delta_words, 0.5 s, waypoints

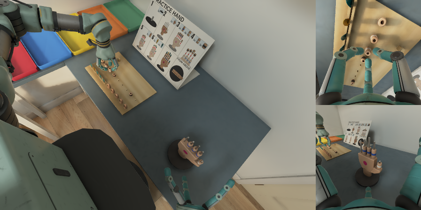R 178 526 34, 16 0 99, 86 50 -14, 142, tips 0 -109 127, 96 55 129, -96 55 129. L -185 644 554, 0 100 -1, -5 1 100, 26, tips 0 21 147, 18 -10 146, -18 -11 147. Base. Camera 690, 10 88 46, 99 -11 0

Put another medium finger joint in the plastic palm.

Rt500500500i500500500m500500500 L left 4 down 13 away 1 tipleft 1 close 1t500500500i500500500m500500500 B500500500
